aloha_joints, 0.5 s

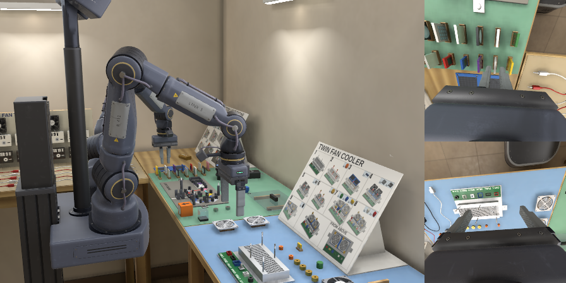R joints -14 6 -35 108 -18 61 -13, 360 -369 161, 0 0 -100, 0 100 0, 110. L joints 29 24 -19 92 -7 50 48, 364 528 64, 0 0 -100, -100 1 0, 18. Torso joints 470. Base. Camera -68 -1518 605, 30 93 -21, 95 -31 0
[0.501, 0.422, -0.340, 1.614, -0.131, 0.876, 0.838, 0.17, -0.236, 0.104, -0.604, 1.893, -0.309, 1.056, -0.223, 1.00, 0.470, 0.000, 0.000, 0.000]

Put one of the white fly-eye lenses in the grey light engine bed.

[0.520, 0.484, -0.340, 1.622, -0.120, 0.807, 0.838, 0.17, -0.235, 0.105, -0.604, 1.893, -0.308, 1.056, -0.224, 1.00, 0.471, 0.000, 0.000, 0.000]
